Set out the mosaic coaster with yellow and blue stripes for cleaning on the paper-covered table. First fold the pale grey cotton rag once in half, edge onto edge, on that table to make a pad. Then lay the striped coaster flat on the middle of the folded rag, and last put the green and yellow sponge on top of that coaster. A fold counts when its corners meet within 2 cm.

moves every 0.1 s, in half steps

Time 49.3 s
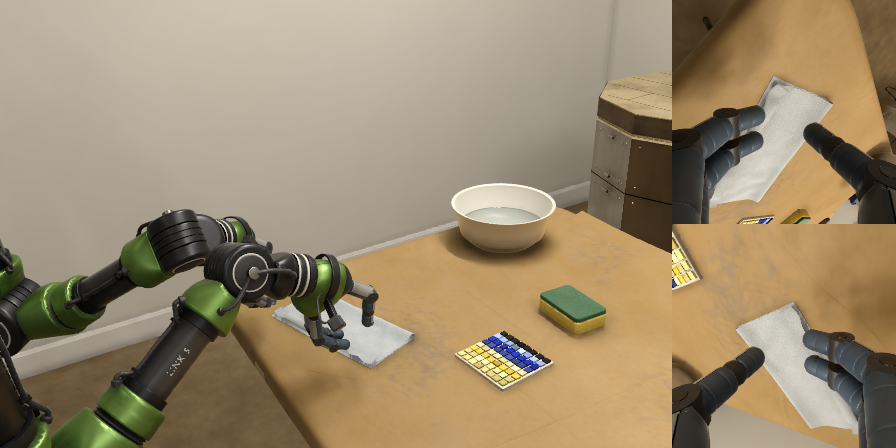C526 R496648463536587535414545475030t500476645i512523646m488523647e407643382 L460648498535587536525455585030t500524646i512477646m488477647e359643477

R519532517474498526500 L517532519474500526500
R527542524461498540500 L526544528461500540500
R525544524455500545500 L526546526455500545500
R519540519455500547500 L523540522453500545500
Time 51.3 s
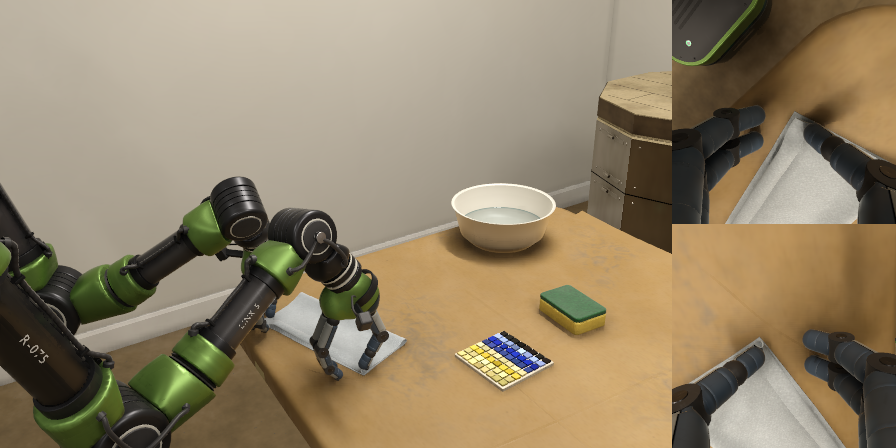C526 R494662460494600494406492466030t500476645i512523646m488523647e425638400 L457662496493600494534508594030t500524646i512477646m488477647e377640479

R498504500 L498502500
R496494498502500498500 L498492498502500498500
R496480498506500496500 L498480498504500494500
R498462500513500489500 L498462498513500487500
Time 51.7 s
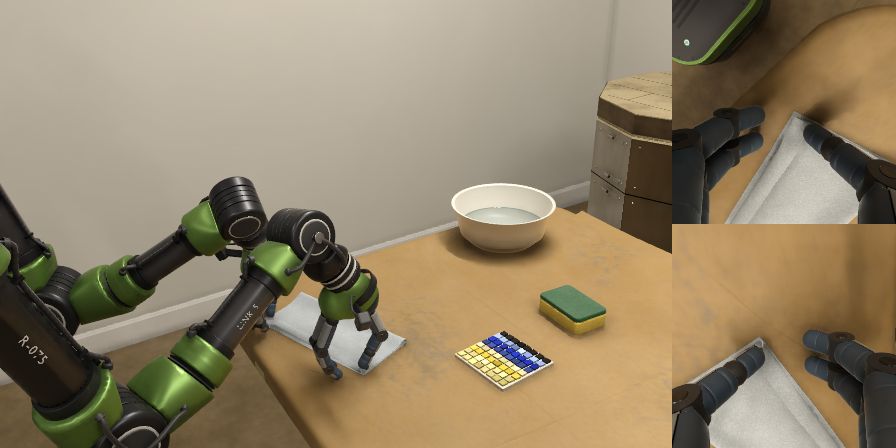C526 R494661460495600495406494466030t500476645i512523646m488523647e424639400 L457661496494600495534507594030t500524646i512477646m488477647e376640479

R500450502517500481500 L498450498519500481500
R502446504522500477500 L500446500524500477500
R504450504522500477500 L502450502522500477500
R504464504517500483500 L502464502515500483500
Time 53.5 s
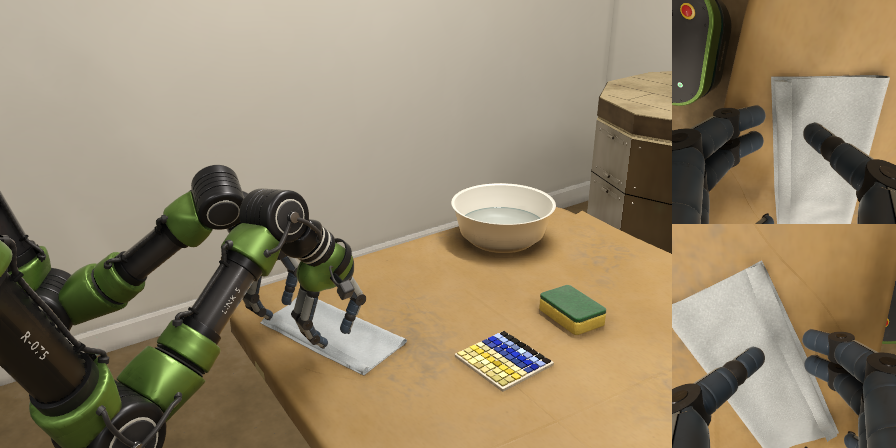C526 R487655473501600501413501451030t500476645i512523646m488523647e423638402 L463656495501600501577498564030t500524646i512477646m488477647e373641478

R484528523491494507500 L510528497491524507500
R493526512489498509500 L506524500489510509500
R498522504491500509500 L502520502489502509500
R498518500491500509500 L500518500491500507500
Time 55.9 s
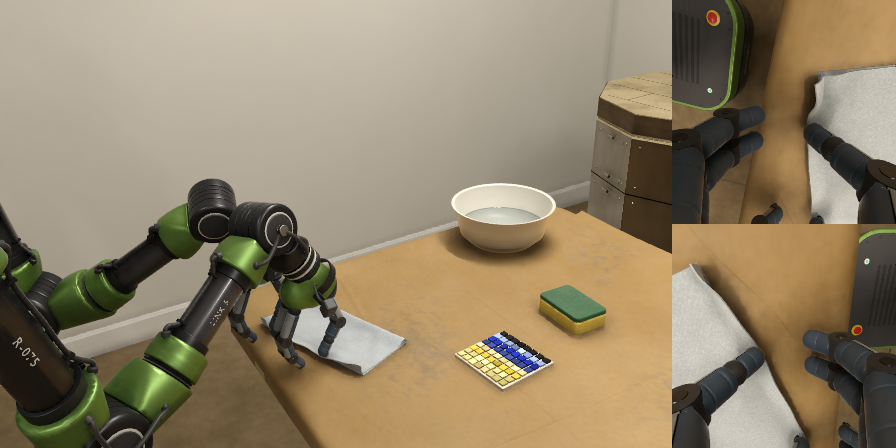C526 R478661467494600493414491449030t500476645i512523646m488523647e419640399 L457661487494600494581508558030t500524646i512477646m488477647e369642478

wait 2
R504500498 L498498504
R512500497 L500500506498500500500
R521500491500502500500 L499500510
R527500488500506498500 L499500514
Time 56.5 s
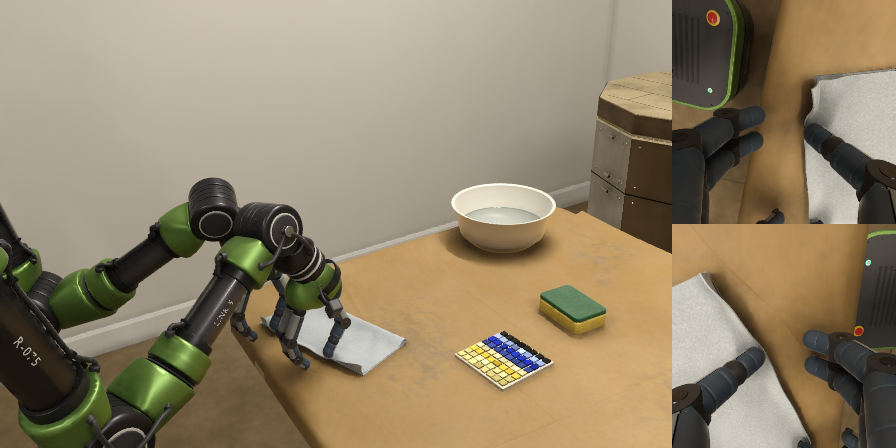C526 R481661467494600493414491450030t500476645i512523646m488523647e420639400 L457661488494600493581509558030t500524646i512477646m488477647e369642478

R531500482500510498500 L495500516
R535500478498512498500 L489500517
R536500474498512500500 L485500519
R536500474498512500500 L483498519
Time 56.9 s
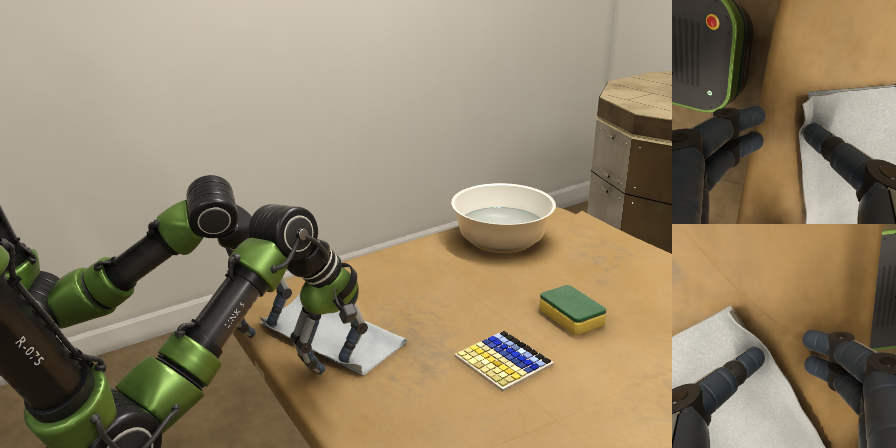C526 R487661463494600493411491456030t500476645i512523646m488523647e422639400 L456661491494600493581509558030t500524646i512477646m488477647e368642479

R532500474500512500500 L481498517
R528498476500510498500 L479500515
R518498477500508498500 L479500511
R509498479 L482500507
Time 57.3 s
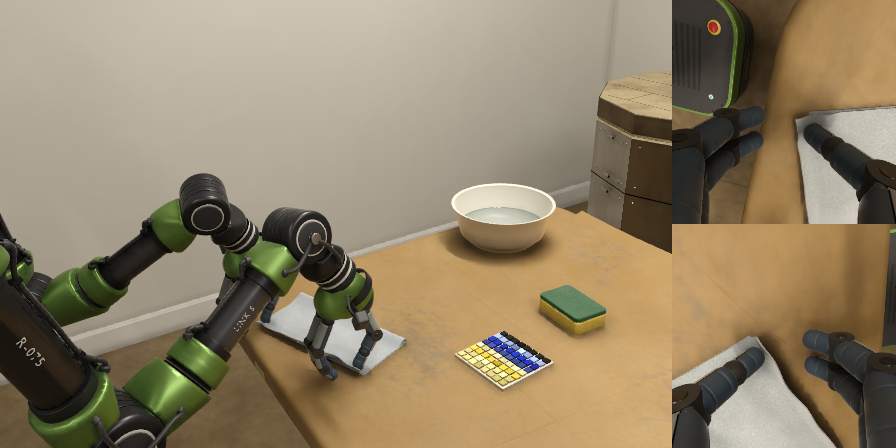C526 R492661459494600494408492461030t500476645i512523646m488523647e424639399 L452661494494600493581509558030t500524646i512477646m488477647e365642479

R501500480 L484500501
R495502484 L486502497
R493506488 L488504495
R495508492 L492508495
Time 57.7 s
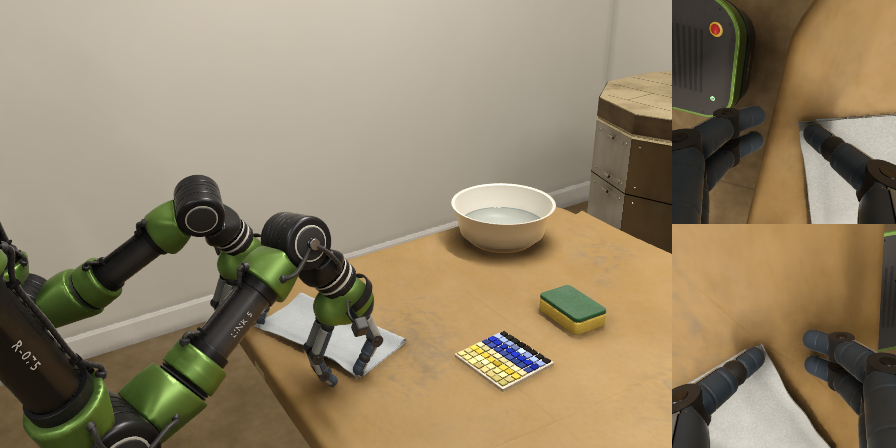C526 R492662456494600493408492462030t500476645i512523646m488523647e422639397 L450662494494600493581509558030t500524646i512477646m488477647e362643478

hold
L498502498
R498490500 L498490498502500498500
R498478500504500496500 L498478498504500496500
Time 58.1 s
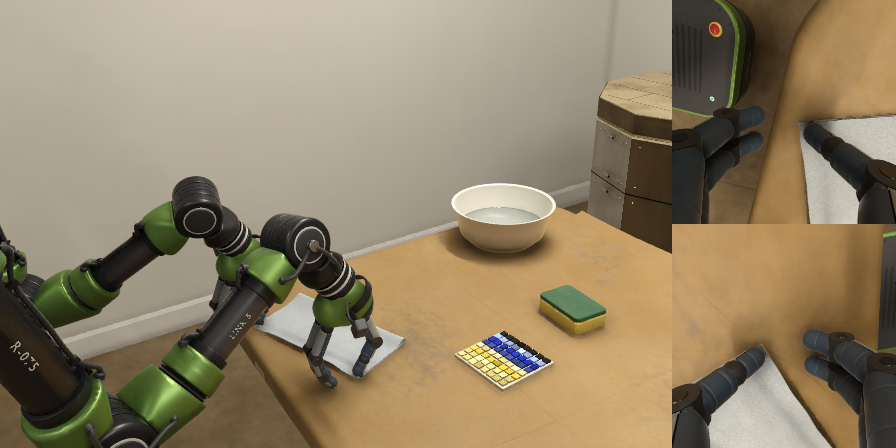C526 R491662456494600494408492462030t500476645i512523646m488523647e422640397 L450662493495600494581508558030t500524646i512477646m488477647e362643478

R500460502511500489500 L500460500511496491500
R502450504519500483500 L502450502517492483500
R506446506523500479500 L506446504523488479500
R509450509523500479500 L510450507524486477500
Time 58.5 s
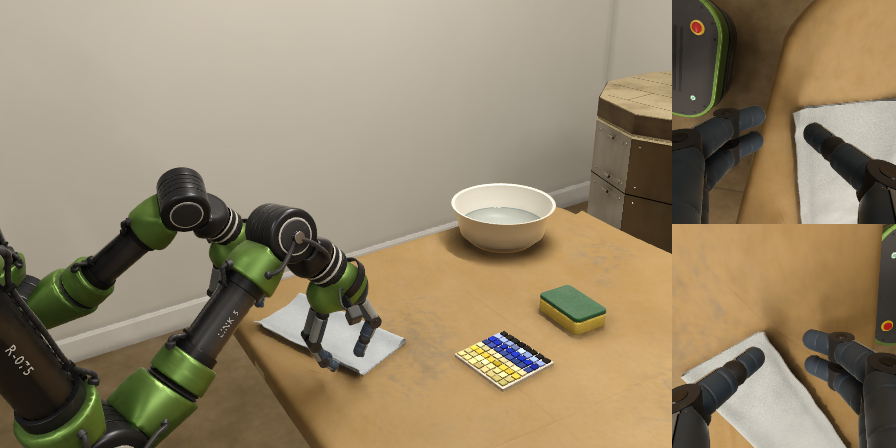C526 R492655457502600503408503461030t500476645i512523646m488523647e420640395 L451655494503600502579496561030t500524646i512477646m488477647e361643478

R508464507517500485500 L508466505517490485500
R504482504 L504484502509494493500
hold
R498500500500500498500
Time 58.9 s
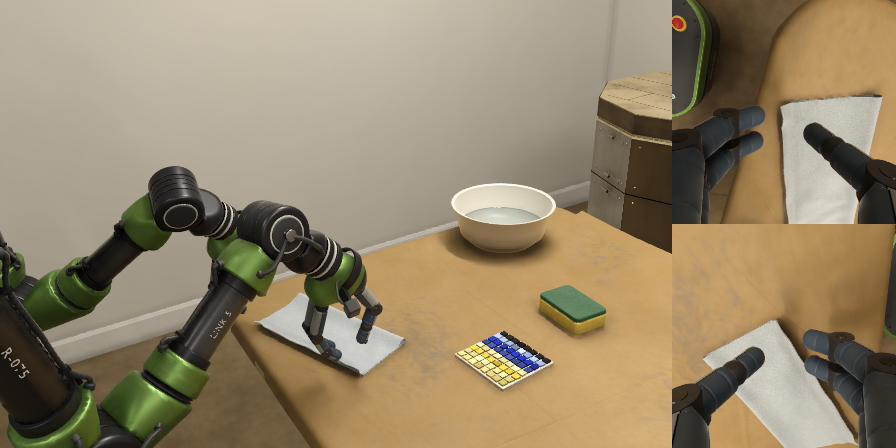C526 R493650458509599510408512462030t500476645i512523646m488523647e419641394 L452651495509599510575487564030t500524646i512477646m488477647e360643477

L498498500
R498498500
R500498502502502502500t500496500i500504500m500504500 L498496502500500498500
R501500518511512511500t500487500i500513500m500512500 L499482520500496496500
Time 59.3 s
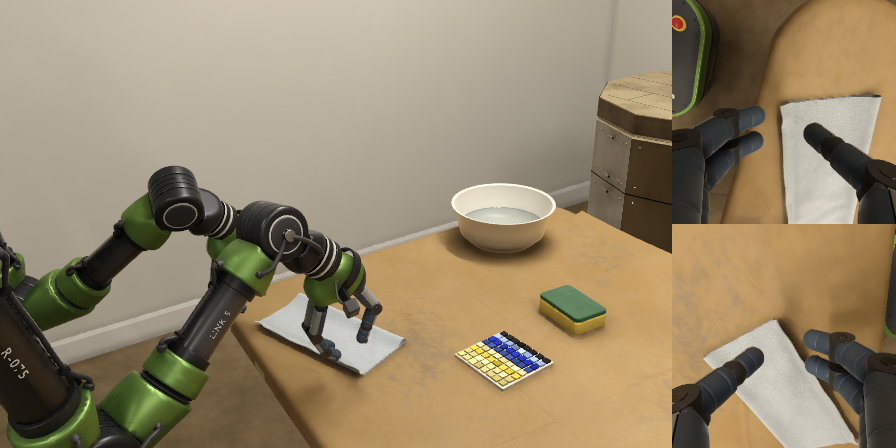C526 R493650458509599511408512463034t500474646i512525646m488525647e419641394 L452650495510599510575486564030t500524646i512477646m488477647e360643477

R504502538523524522500t500479500i500521500m500520500 L499462540502492494500
R506502563538540535500t500474500i500526500m500526500 L502438564503488492500
R511496577545550543500t500473500i500528500m500528500 L503424580505484490500
R519488583551560549500t500473500i500526500m500527500 L502414590505482488500
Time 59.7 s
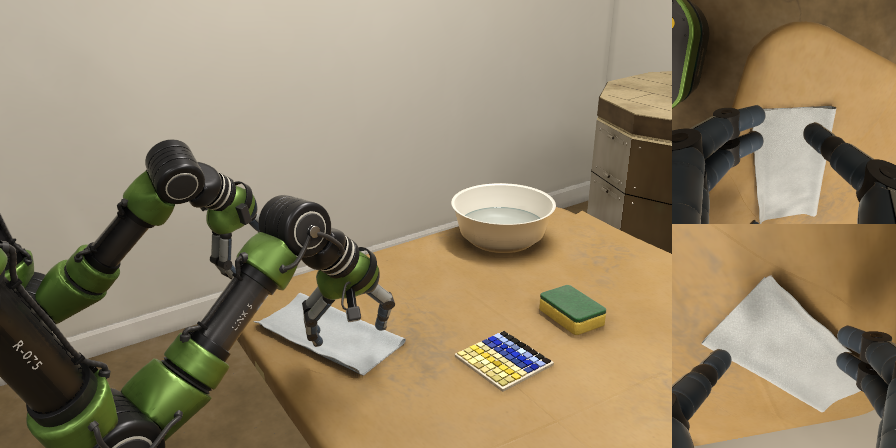C526 R494651470493595532401497487093t500444646i512554647m488554648e424639398 L453640507514598512569481570030t500524646i512477646m488477647e365642479

R527480584549562551500t500479500 L500412594505482488500
R535474578549566551500t500488499i500513499m500513499 L500410594505482488500
R541468573545566551500 L500412592505482490500
R550466567543568551500 L501418584505482490500
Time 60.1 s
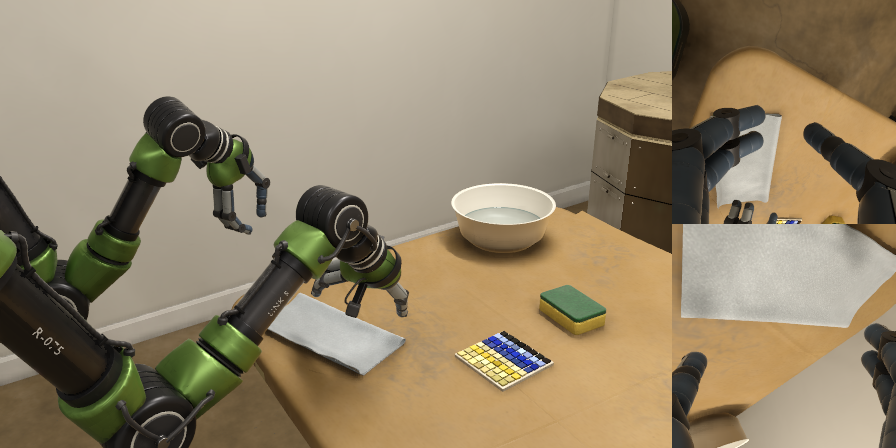C526 R500646485484577562408465520125t500428645i512570647m488570647e432635403 L453624523519597516560476576030t500524646i512477646m488477647e376640484

R556462562541570551500 L499428574505484492500
R565464554539570553500 L500444558505488492500
R571462547537572552500 L499458542502492494500
R578466535535572552500 L500474524
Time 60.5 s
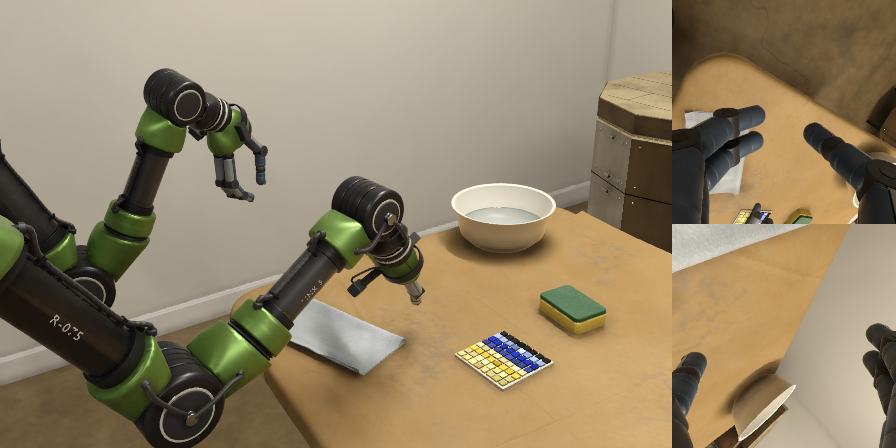C526 R512639495494557582439433542126t500428645i512571646m488571647e441631408 L453615533522596519553472580030t500524646i512477646m488477647e385637490

R582468529531574552500
R585472520529574554500 L498496502502498500500
R587476512527576554500
R588484502523576554500
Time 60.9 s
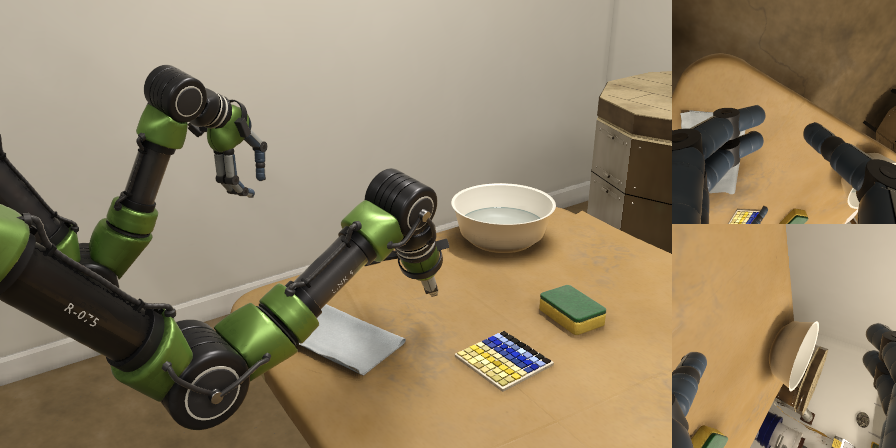C526 R528635499517543588486412546126t500428645i512571646m488571647e449626411 L453614534522596520552471580030t500524646i512477646m488477647e386636490

R589490494521576553500
R587496486518576555500
R584502479516576555500
R578508469514576555500
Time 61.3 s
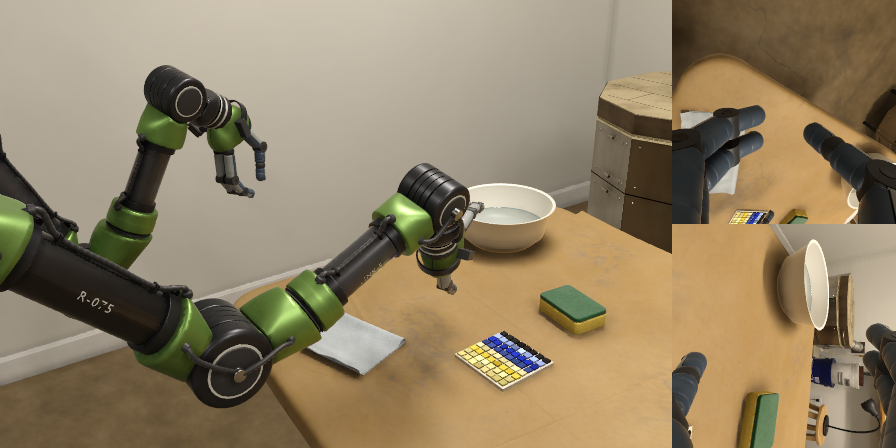C526 R544634496542544579534411531126t500428645i512571646m488571647e456620413 L453614534522596520552471580030t500524646i512477646m488477647e386636490

R571514463512576557500
R563520458510576557500
R555526453508576559500
R547530449504576558500
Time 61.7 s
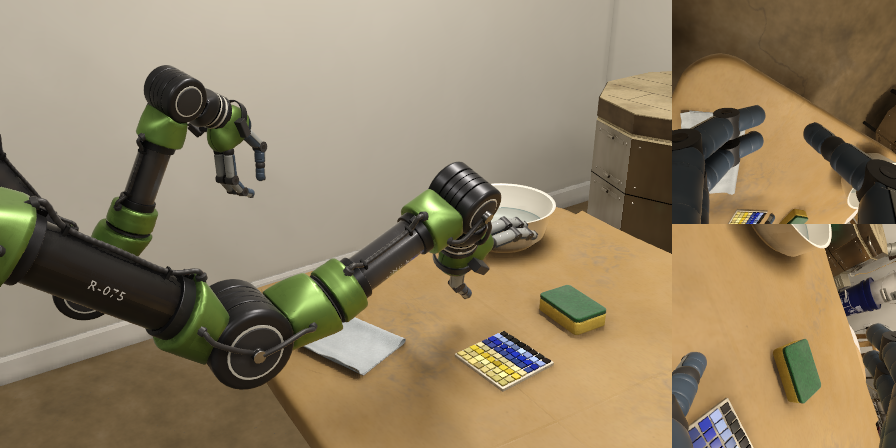C526 R556639489556558559571429501126t500428645i512571646m488571647e463614413 L453614534522596520552471580030t500524646i512477646m488477647e386636490

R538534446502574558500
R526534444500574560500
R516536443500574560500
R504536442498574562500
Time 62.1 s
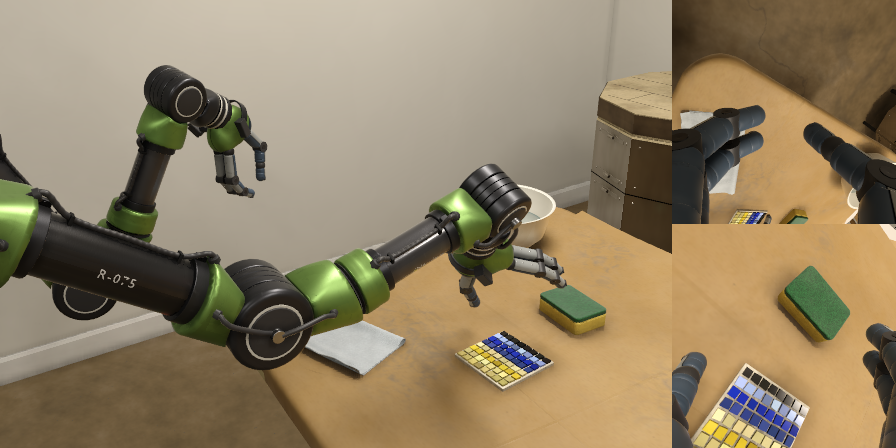C526 R560646479553578534584459465126t500428645i512571646m488571647e469608414 L453614534522596520552471580030t500524646i512477646m488477647e386636490

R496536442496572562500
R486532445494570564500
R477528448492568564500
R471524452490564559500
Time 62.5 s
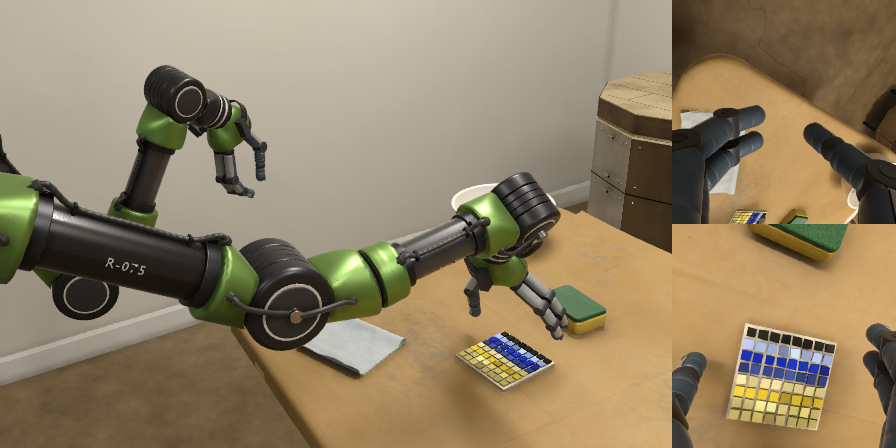C526 R558652469529595513572487432126t500428645i512571646m488571647e475601413 L453614534522596520552471580030t500524646i512477646m488477647e386636490

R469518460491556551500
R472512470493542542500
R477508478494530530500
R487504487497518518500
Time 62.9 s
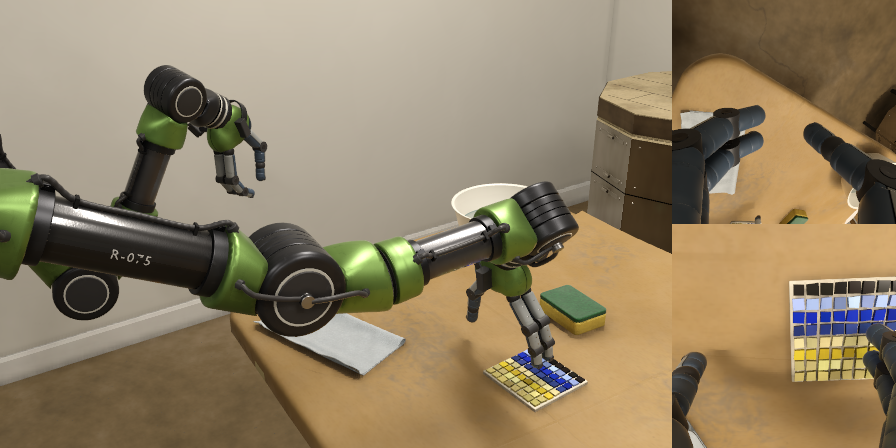C526 R554655464509600504556499417126t500428645i512571646m488571647e479596412 L453614534522596520552471580030t500524646i512477646m488477647e386636490

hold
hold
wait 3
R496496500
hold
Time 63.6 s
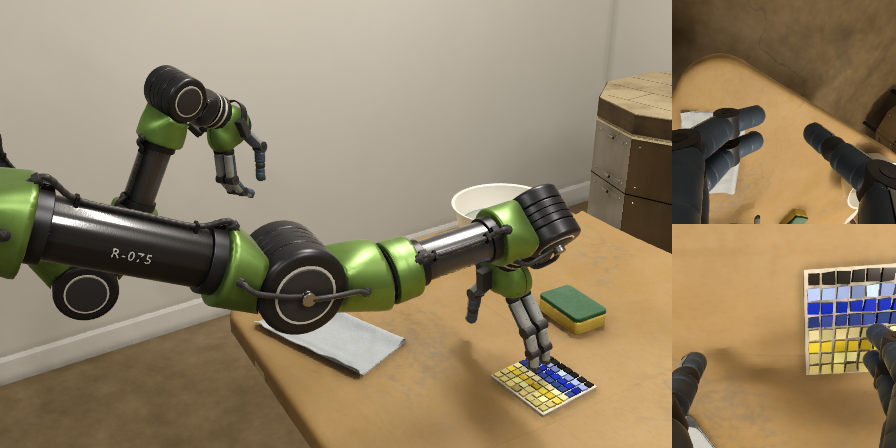C526 R553655463505600503553500415126t500428645i512571646m488571647e479595412 L453614534522596520552471580030t500524646i512477646m488477647e386636490

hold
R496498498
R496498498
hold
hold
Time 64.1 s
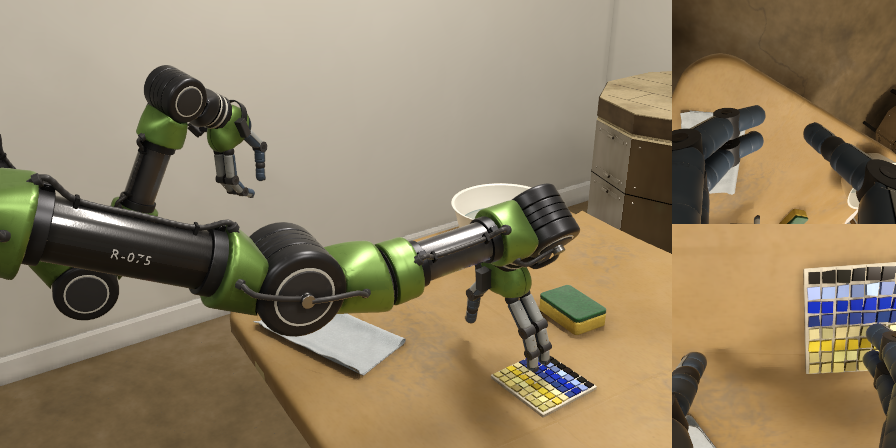C526 R553655463505600503553500415126t500428645i512571646m488571647e479596412 L453614534522596520552471580030t500524646i512477646m488477647e386636490

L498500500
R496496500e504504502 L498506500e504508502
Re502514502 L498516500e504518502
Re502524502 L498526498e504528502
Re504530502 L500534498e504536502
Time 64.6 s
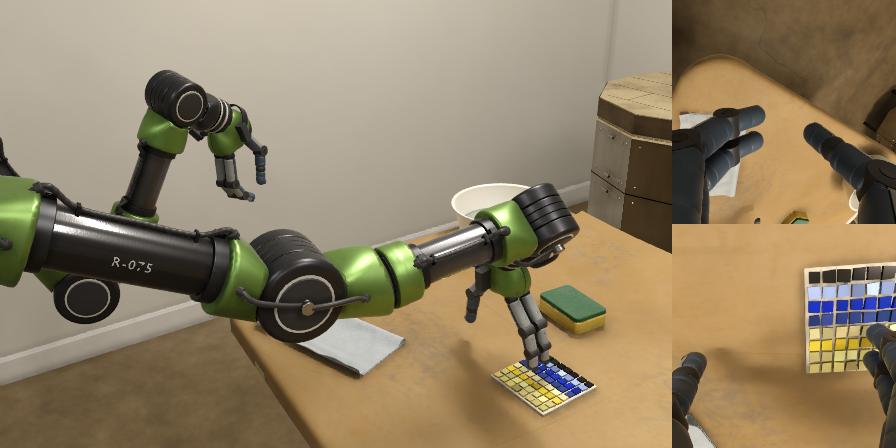C526 R552655463505600503553500415126t500428645i512571646m488571647e479599412 L453617534522596520552471580030t500524646i512477646m488477647e386639490

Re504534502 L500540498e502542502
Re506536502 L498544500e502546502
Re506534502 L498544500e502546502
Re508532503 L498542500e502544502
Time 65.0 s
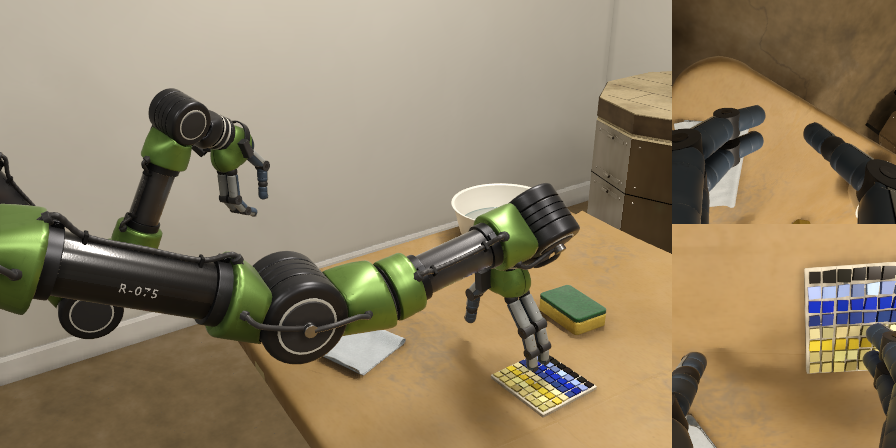C526 R552655463505600503553500415126t500428645i512571646m488571647e479606412 L454624534522596520552471580030t500524646i512477646m488477647e386647490

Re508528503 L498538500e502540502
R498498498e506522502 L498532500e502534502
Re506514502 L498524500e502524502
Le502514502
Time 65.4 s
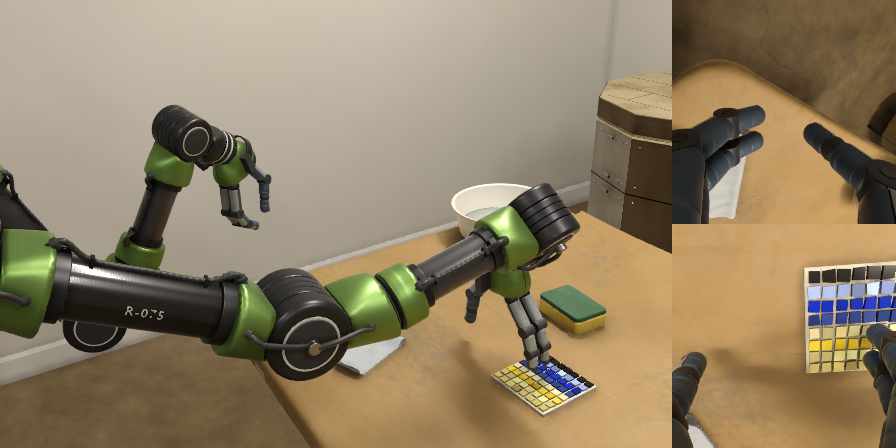C526 R552655463505600503553500415126t500428645i512571646m488571647e480611412 L454631534522596520552471580030t500524646i512477646m488477647e386653490

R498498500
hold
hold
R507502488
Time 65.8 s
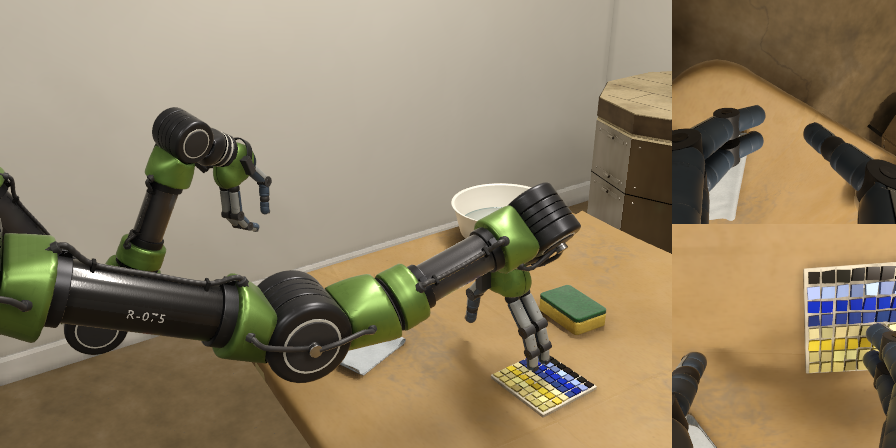C526 R553655463505600503553500415126t500428645i512571646m488571647e480612412 L454631534522596520552471580030t500524646i512477646m488477647e386654491

R516504475
R526506464
R529508458500502498500
R533506456
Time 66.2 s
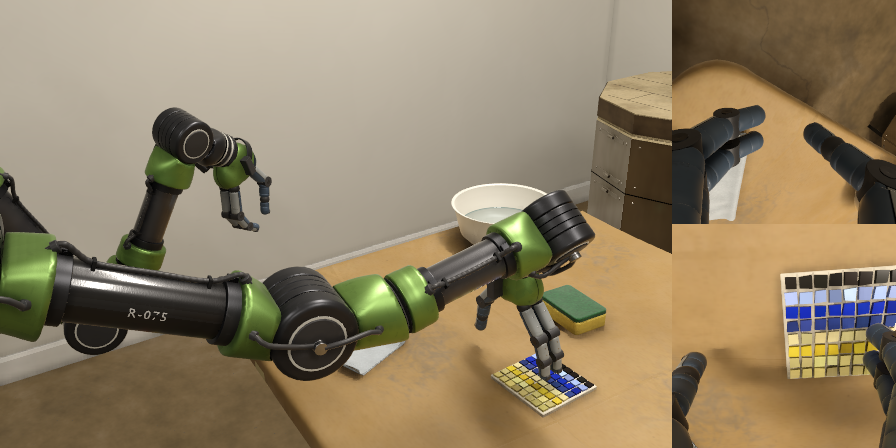C526 R557656458505600503552500415126t500428645i512571646m488571647e482609410 L454631534522596520552471580030t500524646i512477646m488477647e386654490

R531508458
R531510458502502498500
R529514462
R522522469
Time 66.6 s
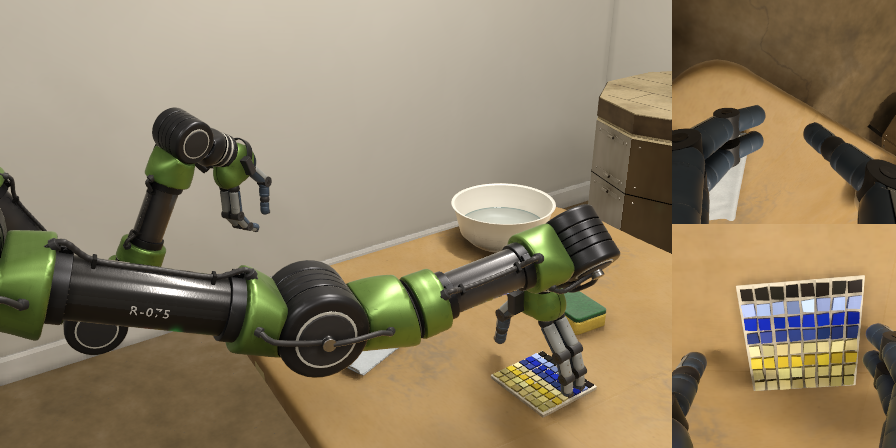C526 R562658451506600504551500414126t500428645i512571646m488571647e486605406 L454631534522596520552471580030t500524646i512477646m488477647e386654490

R513526483
R505526492
R500520498
hold
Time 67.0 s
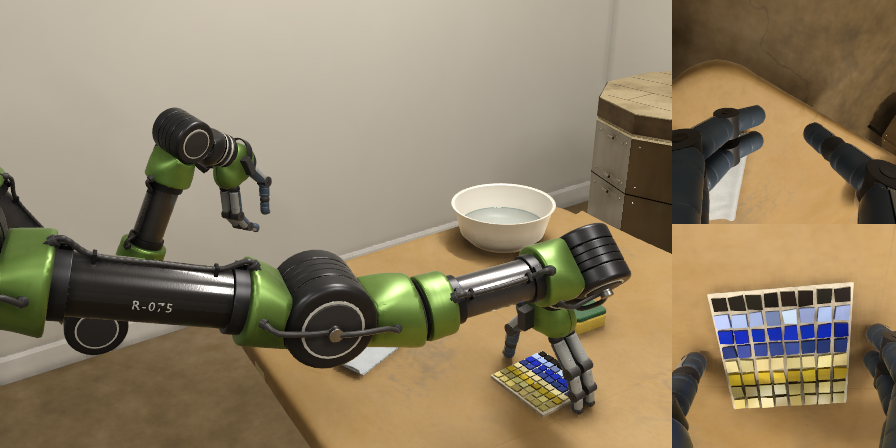C526 R565663449506600504551500414126t500428645i512571646m488571647e487602405 L454631534522596520552471580030t500524646i512477646m488477647e386654490

hold
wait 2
L498500500
Rt500509500i500491500m500491500
R496500498t500512500i500488500m500488500
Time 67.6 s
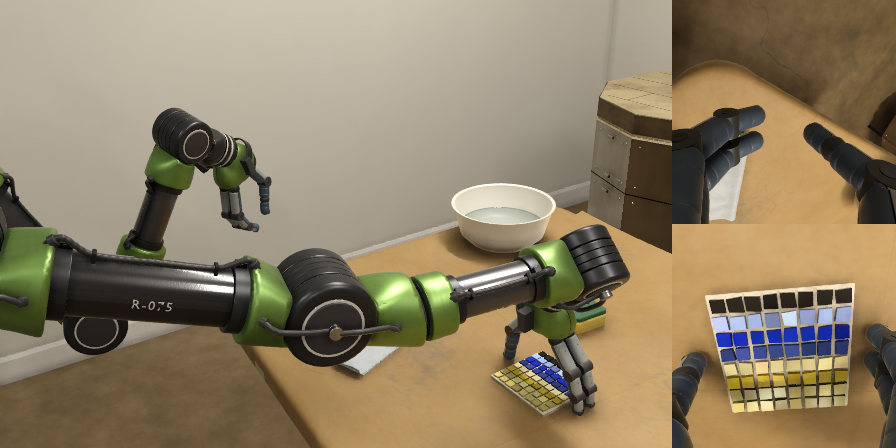C526 R565663449507600504551500414123t500430645i512569647m488571646e487601405 L453631534522596520552471580030t500524646i512477646m488477647e386654490

Rt500512500i500488500m500487500
Rt500512500i500488500m500487501
Rt500499500i500499500m500486501
Rt500501500i500498500m500497501
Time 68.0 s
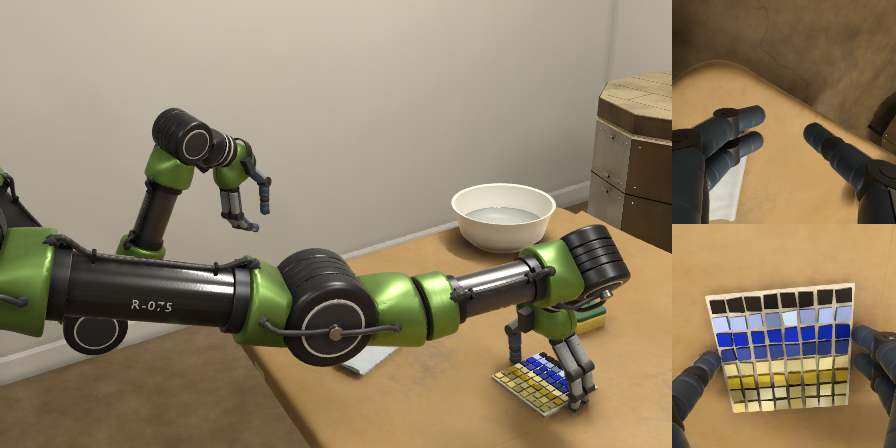C526 R565663448507600503551499414104t500439645i512560646m488560646e488601405 L453631534522596520552471580030t500524646i512477646m488477647e386654490

Rt500508501i500492501m500494502
Rt500517501i500487501m500491502
R496500500t500520501i500483502m500486502
Rm500485502
Rt500519501i500480502m500483502
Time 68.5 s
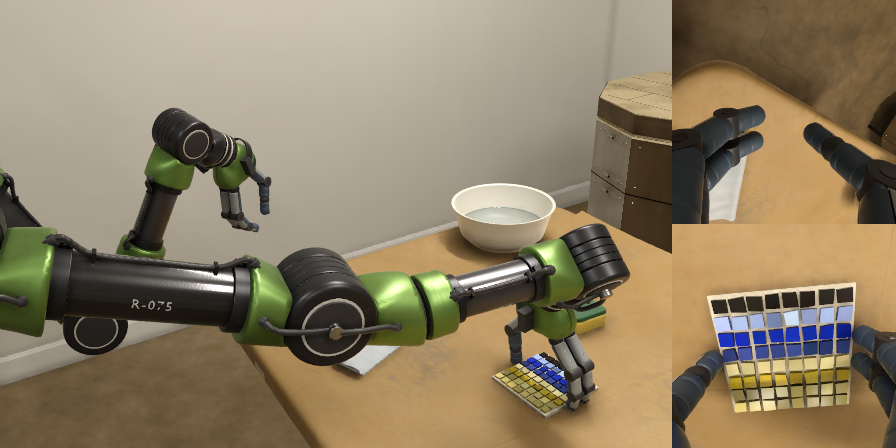C526 R565663448507600503551499414101t500443645i512560646m488560646e488601405 L453631534522596520552471580030t500524646i512477646m488477647e386654490

hold
Rm500484502
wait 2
R490488503
R484472507
R461448519
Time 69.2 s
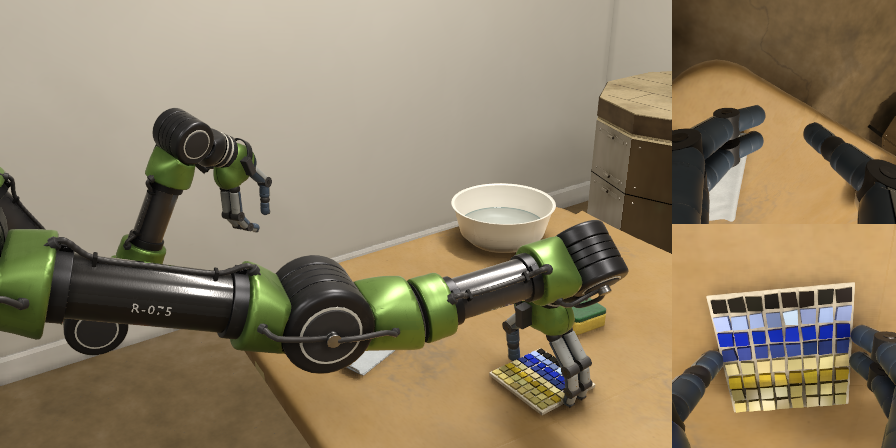C526 R564661449507600504551500414100t500442645i512560646m488560646e487603405 L454631534521596520552471580030t500524646i512477646m488477647e386654490

R436434530
R407444544
R392468553
R384490559
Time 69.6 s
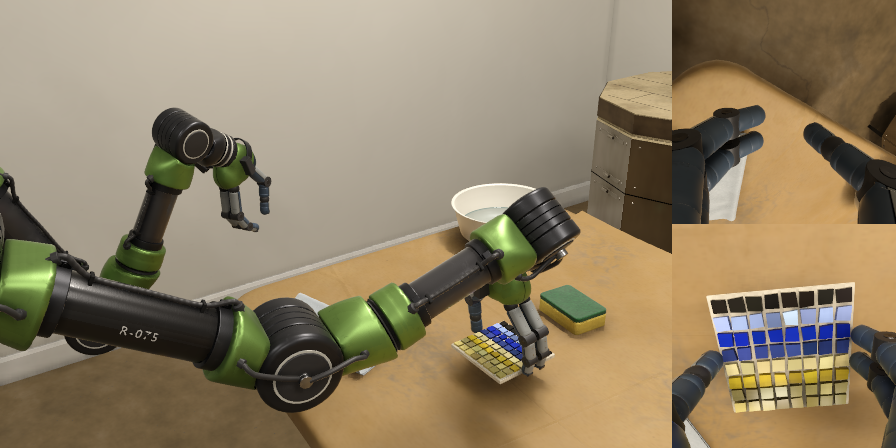C526 R551653456507600504551500414100t500442645i512560646m488560646e477618408 L453631534522596520552471580030t500524646i512477646m488477647e386654490

R384498559
R384502559500498502500
R384502559
R382502558500496500500
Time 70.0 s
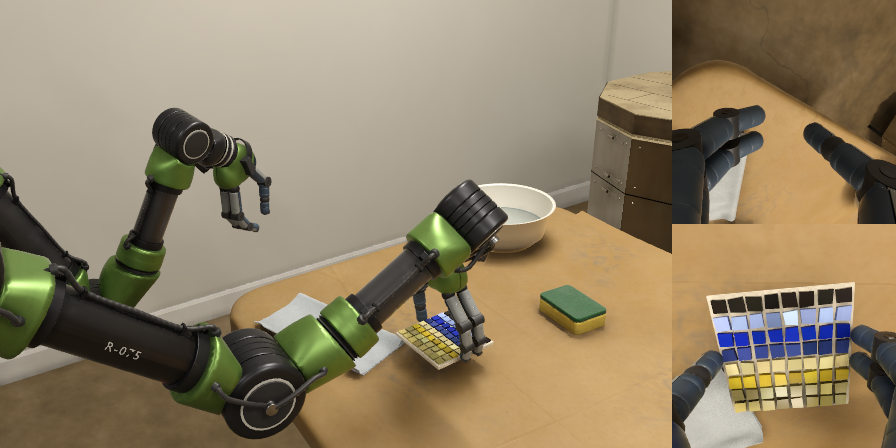C526 R528653467507600504552500414100t500442645i512560646m488560646e465630411 L453631534522596520552471580030t500524646i512477646m488477647e386654490

R382502556500492500500
R382502554500488500500
R382502554500484502500
R382500554500484502500
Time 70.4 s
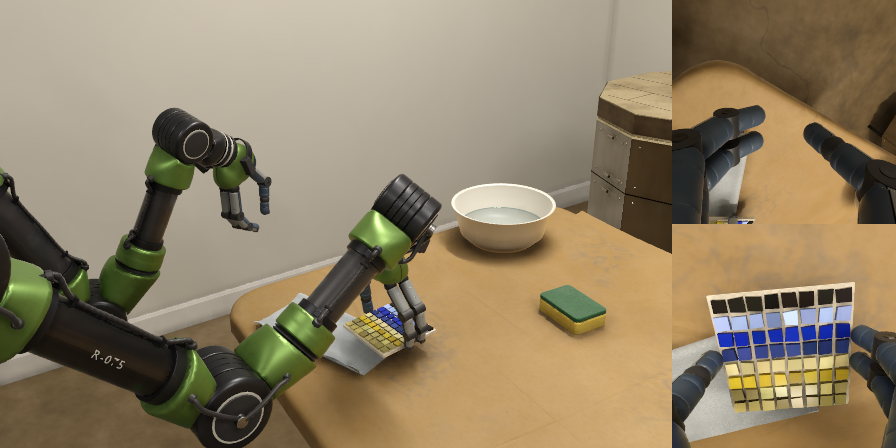C526 R510654476507600504557500418100t500442645i512560646m488560646e454638414 L453631534522596520552471580030t500524646i512477646m488477647e386654490

R384500553500482502500
R393502547500484500500
R403508542500484500500
R424516533500486500500
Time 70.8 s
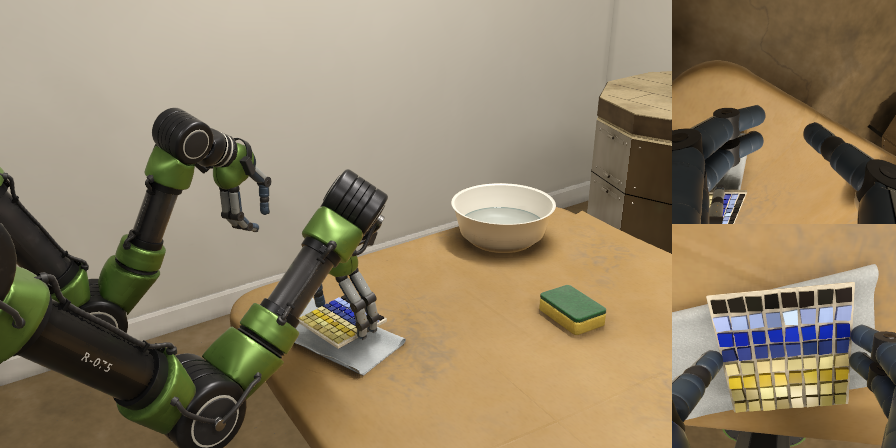C526 R491655485507600505565499424100t500442645i512560646m488560646e444642417 L453631534522596520552471580030t500524646i512477646m488477647e386654490

R444524524500488502500
R471524514
R488520507
R500516506
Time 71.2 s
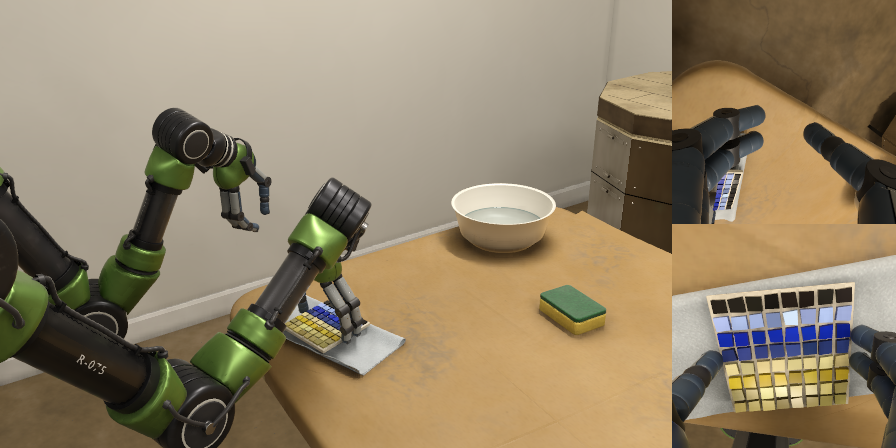C526 R484660488506600505569500427100t500442645i512560646m488560646e441644417 L453631534522596520552471580030t500524646i512477646m488477647e386654490

R504512506m500486501
R506508504
R504504504
R502502502
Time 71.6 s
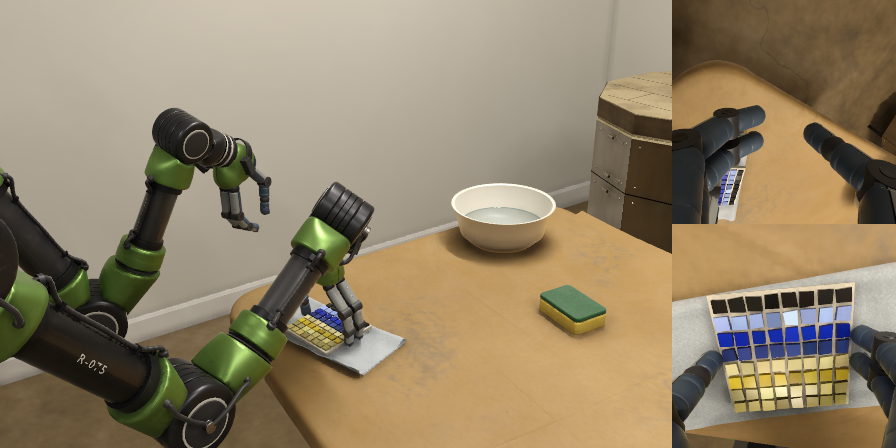C526 R485661489506600505569500427100t500442645i512560646m488560646e441644418 L453631534522596520552471580030t500524646i512477646m488477647e386654490

hold
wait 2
R498500498t500510501i500490501m500493501
R498502498t500499500i500500501m500500501
Rt500498500i500502500m500502500
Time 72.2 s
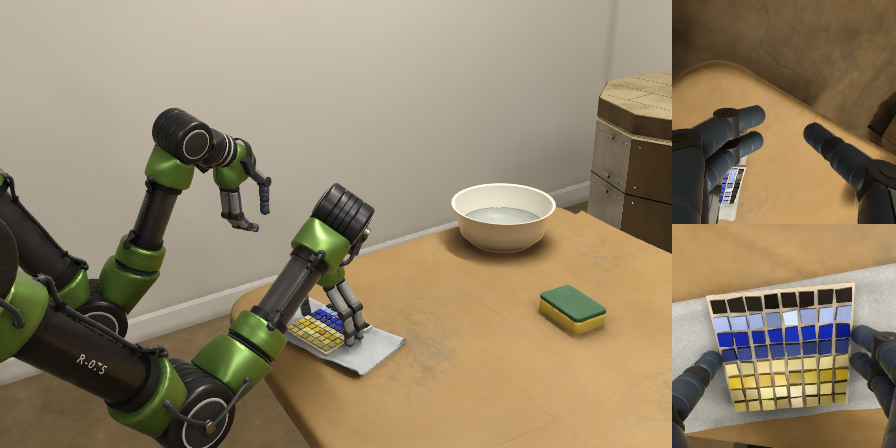C526 R485662489506600505569500427102t500441645i512560646m488560646e441644417 L453631534522596520552471580030t500524646i512477646m488477647e386654490

R500498498t500498500i500503500m500503500
R500494498t500497500i500503500m500503500
R500490498t500491500i500507500m500507500
R498484498t500489500i500508500m500508500
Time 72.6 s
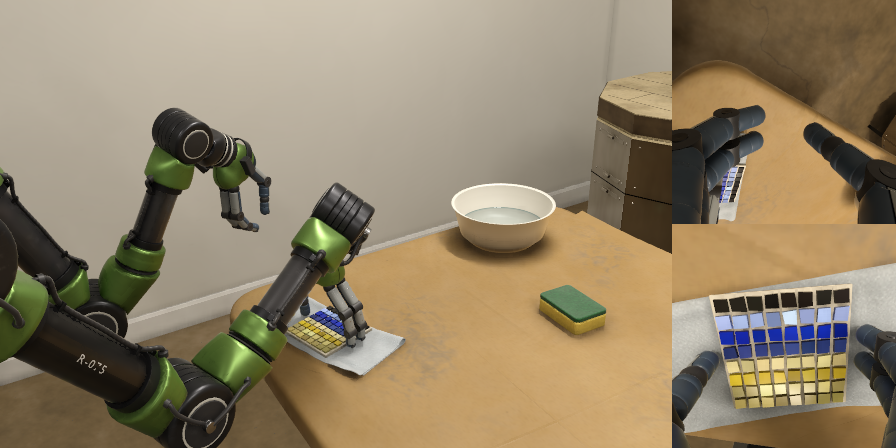C526 R485662489506600505569500427108t500439645i512563647m488564647e441644418 L453631534522596520552471580030t500524646i512477646m488477647e386654490

R498476498m500505500
R502466498504500496500i500502500
R512458497507504490500
R538454496513508481500
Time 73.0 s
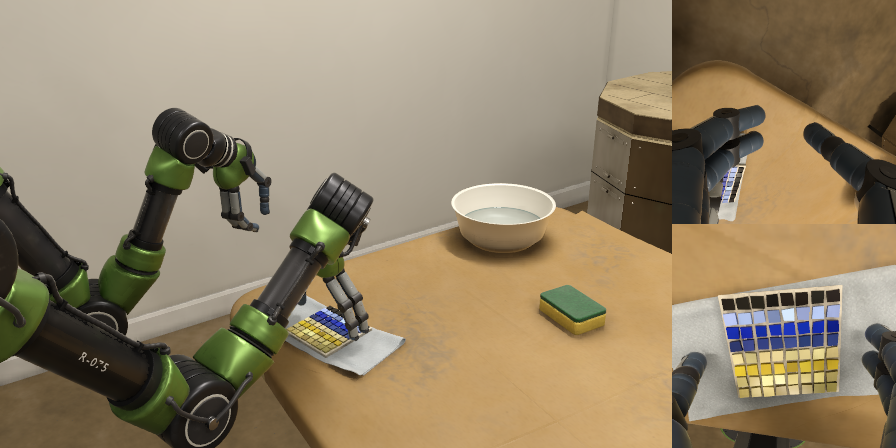C526 R486656489508599507568500427125t500428645i512570647m488570647e442643418 L453631534522596520552471580030t500524646i512477646m488477647e386654490

R567454494518514471500
R603458493524518466500
R627464492525518462500
R645476491524518464500
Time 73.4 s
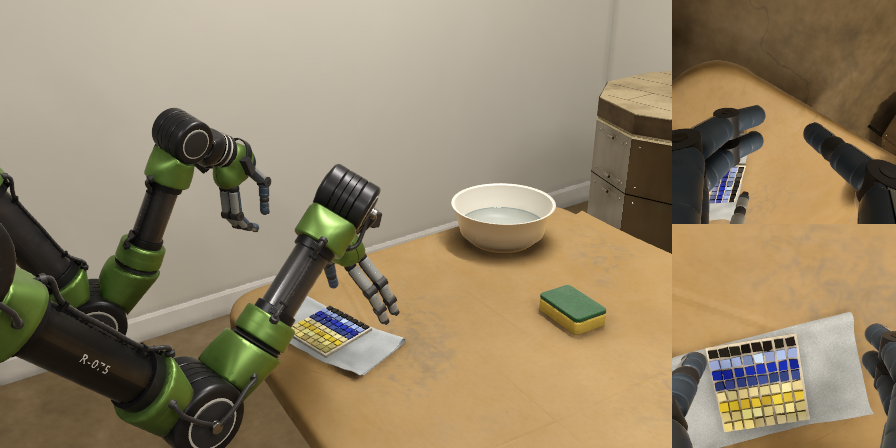C526 R499650489524596516562498422125t500428645i512570647m488570647e444643416 L453631534522596520552471580030t500524646i512477646m488477647e386654490

R651486492522516465500
R653492490522516467500
R653496490522516465500
R655496492522516465500
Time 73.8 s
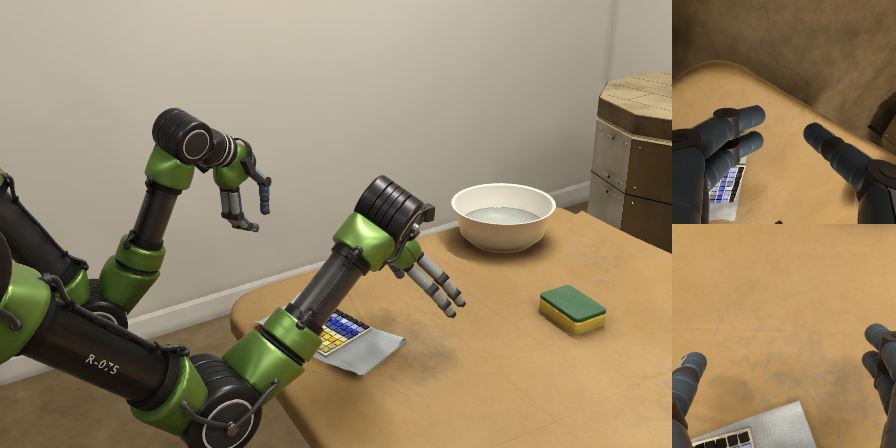C526 R529647488547585526552497415125t500428645i512570647m488570647e451640414 L453631534522596520552471580030t500524646i512477646m488477647e386654490

R655500492522516465500
R655506492520514469500
R651514492518514473500
R637522493513510479500
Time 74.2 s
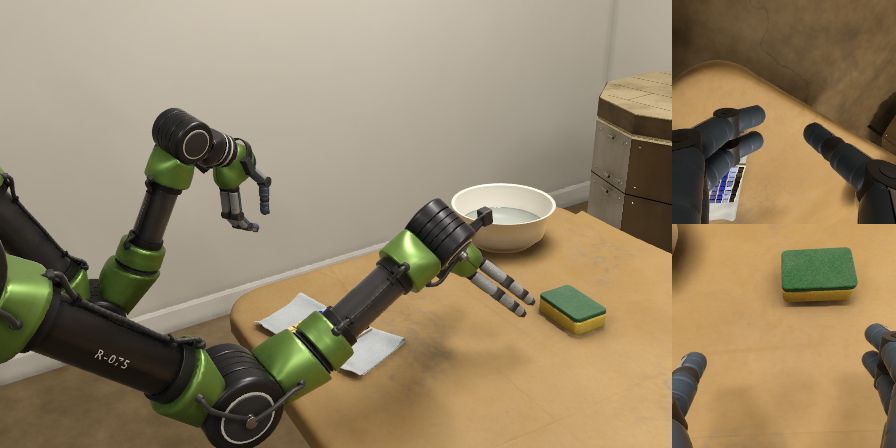C526 R557648487563571530544499410125t500428645i512570647m488570647e459635412 L453631534522596520552471580030t500524646i512477646m488477647e386654490

R619526494509506487500
R592524496507504492500
R566518496504502494500
R536512496
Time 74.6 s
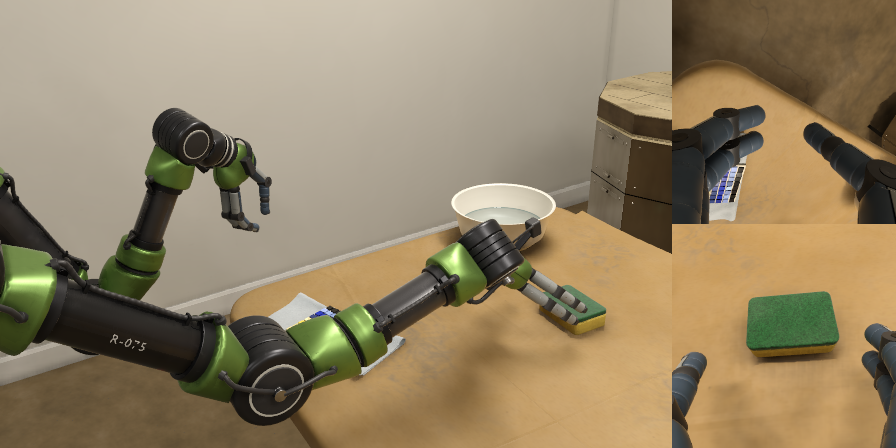C526 R576652486568566531541501409125t500428645i512570647m488570647e468626413 L454631534522596520552471580030t500524646i512477646m488477647e386654490

hold
hold
hold
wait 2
R498500502
